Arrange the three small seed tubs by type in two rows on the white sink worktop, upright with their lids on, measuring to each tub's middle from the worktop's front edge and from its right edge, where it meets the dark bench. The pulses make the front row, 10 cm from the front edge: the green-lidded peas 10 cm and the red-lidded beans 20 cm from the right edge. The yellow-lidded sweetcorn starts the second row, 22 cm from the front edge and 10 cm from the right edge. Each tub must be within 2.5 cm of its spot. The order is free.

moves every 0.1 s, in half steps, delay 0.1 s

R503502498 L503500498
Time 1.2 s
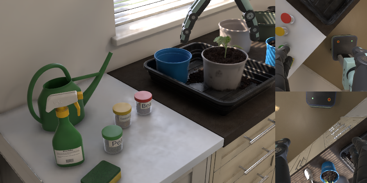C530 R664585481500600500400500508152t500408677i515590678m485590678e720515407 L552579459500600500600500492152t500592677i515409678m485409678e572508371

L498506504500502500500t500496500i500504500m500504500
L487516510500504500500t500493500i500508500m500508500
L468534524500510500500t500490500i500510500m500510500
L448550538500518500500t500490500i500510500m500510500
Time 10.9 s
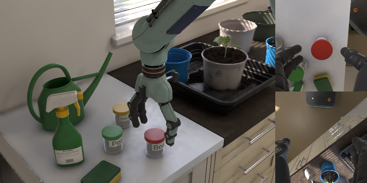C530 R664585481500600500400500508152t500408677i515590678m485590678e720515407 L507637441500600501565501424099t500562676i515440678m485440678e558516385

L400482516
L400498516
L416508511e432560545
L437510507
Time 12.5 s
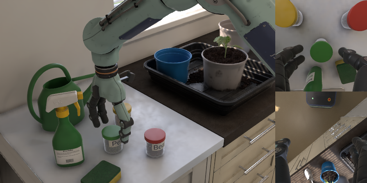C530 R664585481500600500400500508152t500408677i515590678m485590678e720515407 L478645446501600500565500424086t500555676i515446678m485446678e543530397

L504534500t500493500i500512500m500512500
L504524500t500491500i500512500m500512500
Lt500489500i500512500m500512500
Lt500489500i500506500m500511500
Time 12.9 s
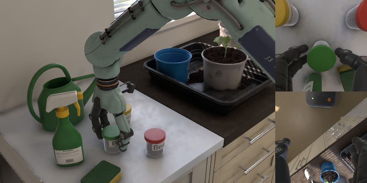C530 R664585481500600500400500508152t500408677i515590678m485590678e720515407 L478653446500600500565500424059t500544677i515462678m485462678e541533399

L502500499t500489500i500505500m500505500
Lt500499500i500501500m500501500
Lt500496499i500505499m500506499
Lt500490497i500510497m500511497
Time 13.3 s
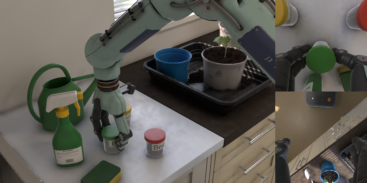C530 R664585481500600500400500508152t500408677i515590678m485590678e720515407 L478653446500600501565500424047t500537677i515468678m485467679e541533399

Lt500485496i500513497m500514496
L504494500t500485496i500511497
L504482500t500484496i500512498m500514497
L504462500
L503440498
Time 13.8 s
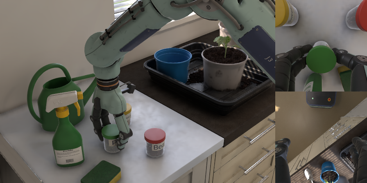C530 R664585481500600500400500508152t500408677i515590678m485590678e720515407 L478651446500600501565500424045t500536676i515469678m485469678e542532398

L509420499
L520410502
L543418509
L573442517
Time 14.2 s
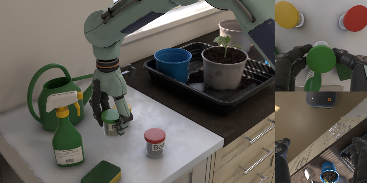C530 R664585481500600500400500508152t500408677i515590678m485590678e720515407 L480637446500600501565501424045t500536676i515469678m485469678e547526395

L594470521
L602488523
L604498522
L604502522
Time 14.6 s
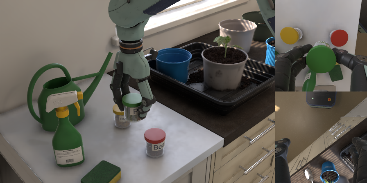C530 R664585481500600500400500508152t500408677i515590678m485590678e720515407 L500628451500600501565501424045t500536676i515469678m485469678e557517389

L602508523
L602518523
L588536519
L569558515
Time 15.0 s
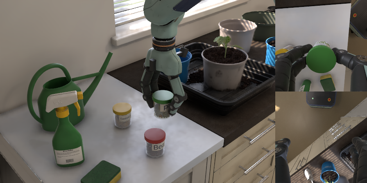C530 R664585481500600500400500508152t500408677i515590678m485590678e720515407 L518630455499600501565501424044t500536676i515469678m485469678e561515387

L543570509
L520566502
L506552499
L503532498
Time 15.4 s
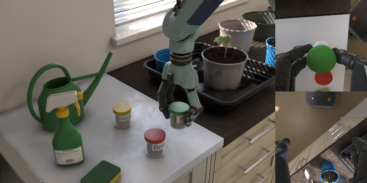C530 R664586481500600500400500508152t500408677i515590678m485590678e720515407 L528643457500600500565500424044t500536676i515469678m485469678e560517392

L503516498
L503506498
hold
hold
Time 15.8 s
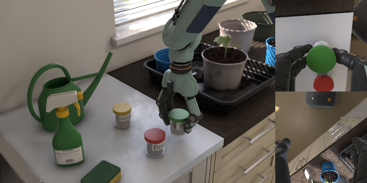C530 R664585481500600500400500508152t500408677i515590678m485590678e720515407 L528648457500600500565500424044t500536676i515469678m485469678e558519395

hold
hold
L504514500
L504528500e473524521
L503530501
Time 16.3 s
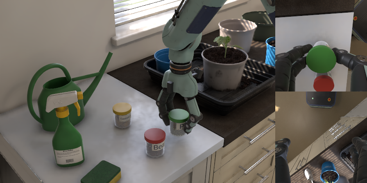C530 R664585481500600500400500508152t500408677i515590678m485590678e720515407 L528650457500600501565500424044t500536676i515469678m485469678e557520396

L502520499
L504510500
hold
hold
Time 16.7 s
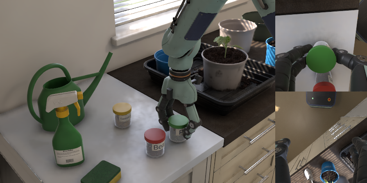C530 R664585481500600500400500508152t500408677i515590678m485590678e720515407 L528653457500600500565500424044t500536676i515469678m485469678e556521397

hold
hold
hold
L503504498t500488497i500509497m500510497
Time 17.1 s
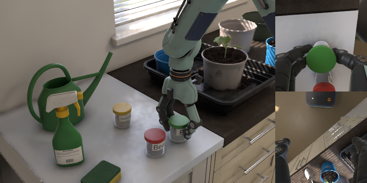C530 R664585481500600500400500508152t500408677i515590678m485590678e720515407 L528653457500600501565500424044t500536676i515469678m485469678e556521397

L503506498t500496499i500503499m500504499
L503506498t500501500i500499500m500499500
hold
Lt500501500i500499500m500499500
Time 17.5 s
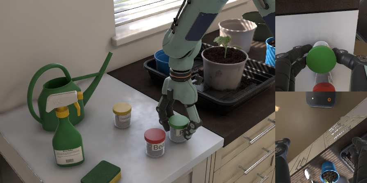C530 R664585481500600500400500508152t500408677i515590678m485590678e720515407 L528654457500600501565501424046t500537676i515468678m485468678e556521397

Li500499500m500499500
Lt500503500i500497500m500497500
Lt500507500i500491500m500491500
Lt500510500i500488500m500489500
